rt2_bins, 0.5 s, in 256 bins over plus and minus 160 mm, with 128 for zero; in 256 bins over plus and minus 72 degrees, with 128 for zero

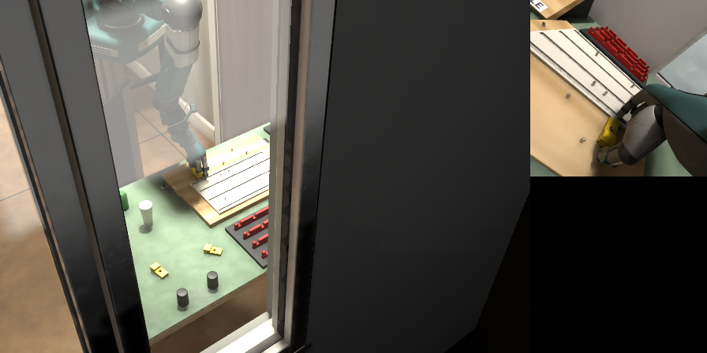R 357 -127 21, 3 4 -100, 87 -49 1, 39, tips 15 9 124, 15 83 125, 6 44 74. Base. Camera 1104 -1374 1257, -29 69 -66, 92 39 1

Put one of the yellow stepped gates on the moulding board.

0 136 115 148 124 128 131 146 128 128 128 128 128 128 128 128 128 128 128 128
